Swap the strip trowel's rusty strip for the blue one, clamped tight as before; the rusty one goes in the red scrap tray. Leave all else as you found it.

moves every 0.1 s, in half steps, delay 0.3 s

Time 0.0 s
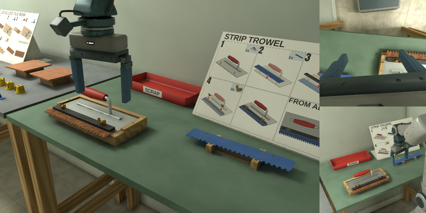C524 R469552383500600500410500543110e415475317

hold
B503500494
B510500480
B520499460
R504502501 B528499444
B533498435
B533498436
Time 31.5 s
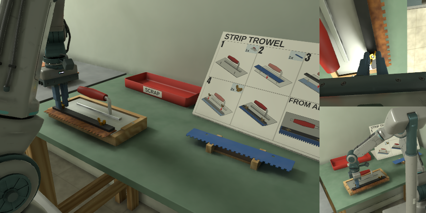C524 R423586444500600500451500413012e455485374

R500500500500424500500
R498500500500470500500
R498500500
R500500500500500500500
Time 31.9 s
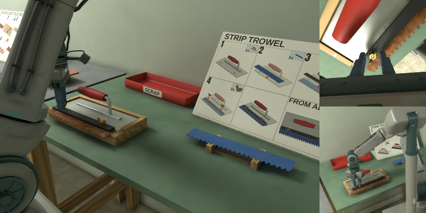C524 R423586444500600500525500403042e463488376

hold
hold
hold
R500500500500550500500
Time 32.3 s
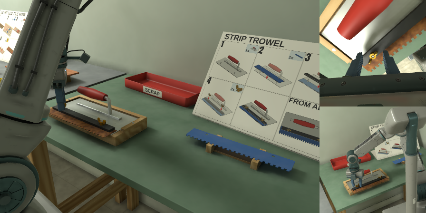C524 R423586444500600500527500404042e463488376

R502500500500600500500
R500498500500624500500
R500498498500626500500
R500498500500626500500
R500500500500626500500e469490494
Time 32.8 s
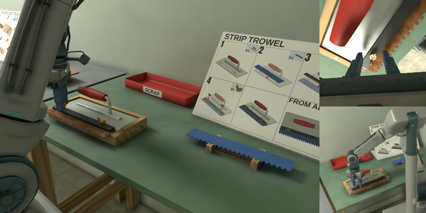C524 R423586444500600500483500401042e456485374

R500500500500626500500e473492494
R500500498500626500500e473492494
R500498498500626500500e471494494
R500500500500626500500e475494495
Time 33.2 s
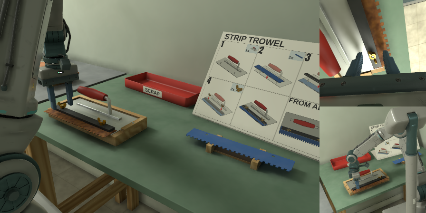C524 R423586444500600500412500452042e449483373

R500500500500626500500e476496495
R500500500500626500500
R500500500500626500500
R500500500500610500465
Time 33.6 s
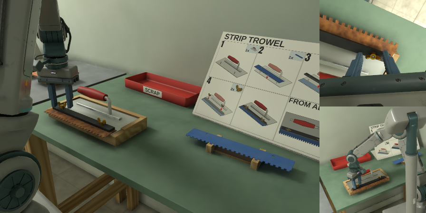C524 R423586444500600500408500538042e444482372

R500500500500528500500
R502498498500436500500
R502498498500384500500
R502498500500372500500
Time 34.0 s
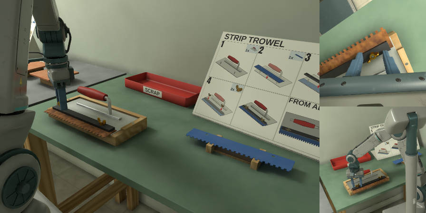C524 R423586444500600500463500593016e440481371

R500500500500372500500
R500500500500374500500e529506506
R500500500500374500500e533506507
R500500500500374500500e533508507
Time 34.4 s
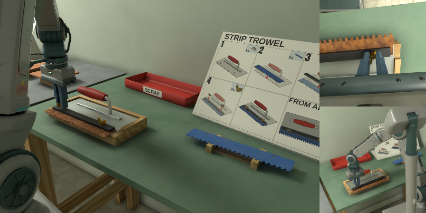C524 R423586444500600500408500539012e444482372

R500500500500374500500
R500500500500374502500
R500500500500372500500
R500500500500372500500
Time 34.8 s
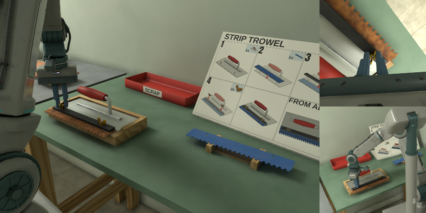C524 R423586444500600500412500453012e450483373

R500500500500374500500
R500500500500382500530e550522514
R500500500500424500500
R500500500500470502500
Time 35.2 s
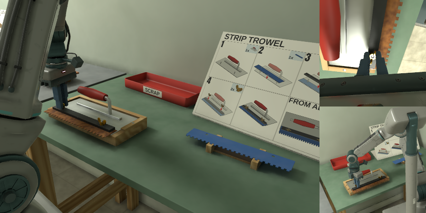C524 R423586444500600500482500402012e458486375

hold
R500500500500500500500
hold
hold
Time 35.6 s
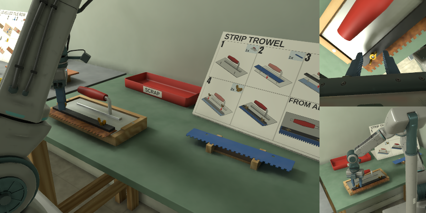C524 R423586444500600500527500404042e463488376

hold
R500500500500550500500
R500498500500600500500
R498498500500624500500
R500500500500626500500
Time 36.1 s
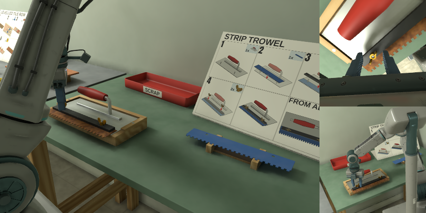C524 R423586444500600500525500403042e462488376

R502500500500626500500
R502500500500626500500
R502498500500626500500
R500500500500626500500
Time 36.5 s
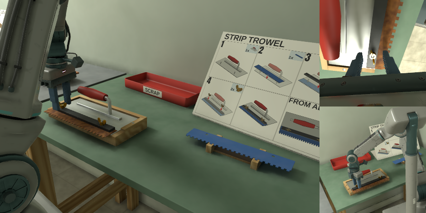C524 R423586444500600500442500418042e452484373

R500498500500626500500
R500500500500626500500e482496496
R500498500500626500500
R500500498500626500500
